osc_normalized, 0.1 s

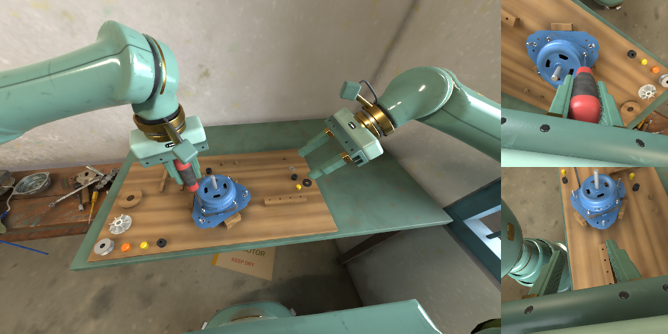R 401 -167 247, -1 71 -71, 100 1 -1, 58. L 400 102 239, 1 0 -100, -31 95 0, 29. Base. Camera 162 -9 523, 65 -7 -75, -11 -99 0

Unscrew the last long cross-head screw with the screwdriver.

[0.000, 0.000, 0.000, 0.000, 0.000, 0.000, -0.06, 0.000, 0.000, 0.000, -0.003, 0.002, -0.341, 1.00, 0.000, 0.000, 0.000]
